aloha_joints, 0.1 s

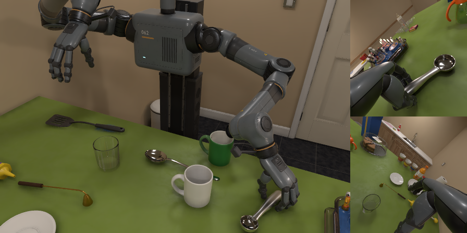R joints 90 52 -51 91 -111 94 -126, 577 -39 308, 0 0 -100, 100 0 0, 96, tips 17 -13 122, 29 106 124, 6 107 125, -18 107 121. L joints 15 77 -25 95 40 -77 90, 547 576 17, 0 -1 -100, -38 -92 1, 33, tips 17 -22 124, 26 -71 125, 6 -72 125, -15 -72 121. Torso joints 673. Camera 1158 544 628, -78 -35 -53, -42 91 2
[0.258, 1.341, -0.444, 1.655, 0.690, -1.351, 1.567, 0.34, 0.017, -0.022, 0.124, 0.026, -0.071, 0.125, 0.006, -0.072, 0.125, -0.015, -0.072, 0.121, 1.572, 0.910, -0.889, 1.591, -1.936, 1.642, -2.201, 1.00, 0.017, -0.013, 0.122, 0.029, 0.106, 0.124, 0.006, 0.107, 0.125, -0.018, 0.107, 0.121, 0.673]

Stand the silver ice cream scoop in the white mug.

[0.260, 1.340, -0.445, 1.652, 0.693, -1.351, 1.563, 0.25, 0.017, -0.026, 0.124, 0.025, -0.064, 0.125, 0.006, -0.067, 0.125, -0.015, -0.067, 0.121, 1.572, 0.908, -0.890, 1.589, -1.936, 1.642, -2.202, 1.00, 0.017, -0.013, 0.122, 0.029, 0.106, 0.124, 0.006, 0.107, 0.125, -0.018, 0.107, 0.121, 0.673]
